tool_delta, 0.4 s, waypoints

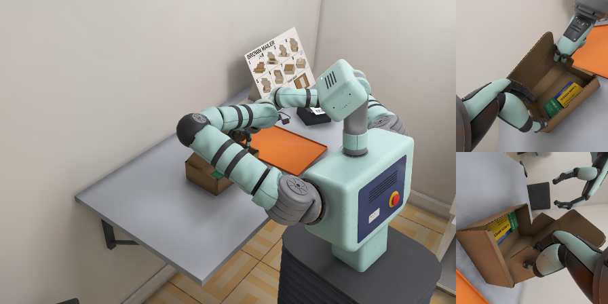R 58 971 1466, -52 81 28, -63 -14 -77, 0, tips 12 33 103, 16 42 104, 2 44 103. L 44 908 1295, -3 100 2, 76 4 -65, 39, tips 12 -13 105, 18 -65 105, 4 -65 105. Base. Camera 1098, 0 59 81, 100 0 0

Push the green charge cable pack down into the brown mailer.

R500499501500499500500t503524488i500482489m501493496 L492492590492501500501t500501500i500500500m500500500 B500500500
